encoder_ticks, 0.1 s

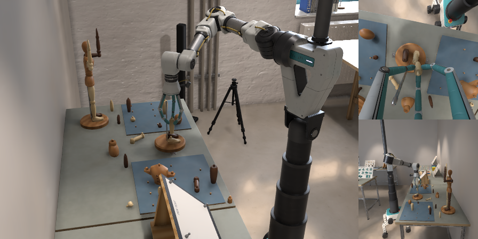R joints 61 98 -81 132 79 -72 -14, 339 -469 139, 1 1 -100, 64 76 2, 18, tips 0 -15 199, 13 8 199, -14 9 199. Torso joints 496. Base. Camera 1194 1003 1050, -46 -75 -47, -85 52 0
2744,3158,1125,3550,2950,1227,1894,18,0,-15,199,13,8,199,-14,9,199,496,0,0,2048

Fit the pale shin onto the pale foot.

2726,3155,1109,3525,2934,1255,1878,4,0,0,194,-7,-4,191,6,-3,191,496,0,0,2048
